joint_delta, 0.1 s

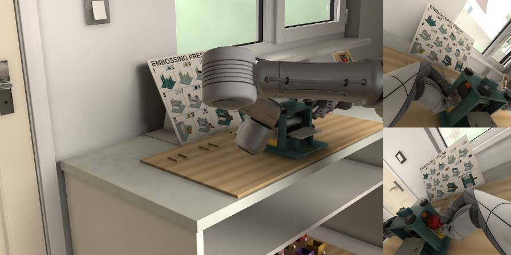R joints 32 70 -58 129 2 -18 138, 545 -111 847, 3 91 -41, 100 -3 0, 3, tips 17 40 135, 26 60 135, 7 60 135, -11 44 71. L joints 78 74 -97 129 148 20 15, 561 103 833, -3 -93 -37, -100 3 0, 5, tips 17 -40 134, 25 -61 135, 7 -61 135, -11 -43 71. Torso joints 555. Base. Camera -283 1229 1281, 69 -67 -29, -70 -71 -3

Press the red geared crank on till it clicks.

R506493495502501492498501t500500500i500501500m500500499r500500500 L504495498501503501497503t500500500i502494501m500500500r500500500 B500500500
